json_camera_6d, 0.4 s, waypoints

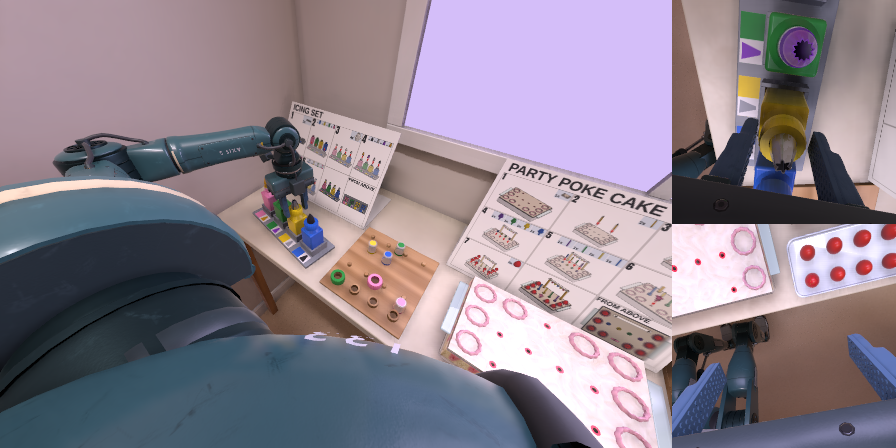R 451 232 112, 0 69 72, 79 44 -43, 110. L -112 -43 626, 1 70 72, 80 -44 42, 46. Base. Head 38 46. Camera 534, 0 -69 -72
{"right": {"position": [0.451, 0.232, 0.112], "rotation": [0.616, -0.567, 0.546, 0.788, 0.444, -0.427], "gripper": 0.110}, "left": {"position": [-0.112, -0.043, 0.626], "rotation": [-0.603, -0.569, 0.559, 0.798, -0.437, 0.416], "gripper": 0.046}, "base": [0.000, 0.000, 0.000], "head": [0.664, 0.804]}

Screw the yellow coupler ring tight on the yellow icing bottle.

{"right": {"position": [0.451, 0.232, 0.112], "rotation": [0.616, -0.567, 0.546, 0.788, 0.444, -0.427], "gripper": 0.110}, "left": {"position": [-0.112, -0.044, 0.627], "rotation": [-0.999, 0.035, -0.023, -0.041, -0.722, 0.690], "gripper": 0.046}, "base": [0.000, 0.000, 0.000], "head": [0.662, 0.804]}
